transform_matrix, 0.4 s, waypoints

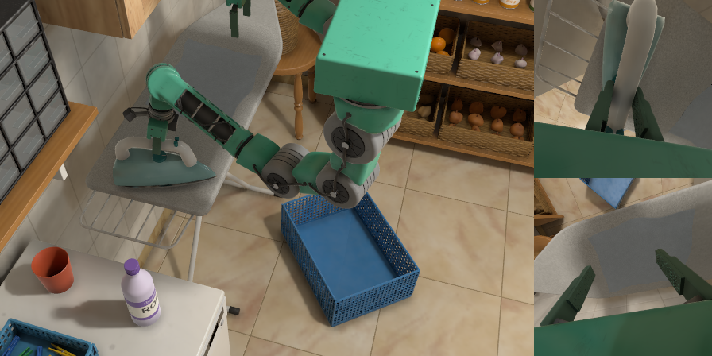R 470 -393 1093, 0 0 -100, 0 100 0, 104. L 551 89 994, 19 4 -98, 22 -98 0, 29. Base. Camera -80 1118 2218, 19 -63 -76, -96 -29 0
right matrix: -1.000 0.000 -0.001 0.470 0.000 1.000 0.000 -0.393 0.001 0.000 -1.000 1.093; gripper: 0.104
left matrix: 0.957 0.216 0.193 0.551 0.212 -0.976 0.041 0.089 0.197 0.002 -0.980 0.994; gripper: 0.029
base: 0.000 0.000 0.000

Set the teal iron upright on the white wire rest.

right matrix: -1.000 0.000 0.000 0.472 0.000 1.000 0.000 -0.393 0.000 0.000 -1.000 1.093
left matrix: 0.969 0.134 0.208 0.550 0.131 -0.991 0.027 0.152 0.209 0.001 -0.978 1.026; gripper: 0.000
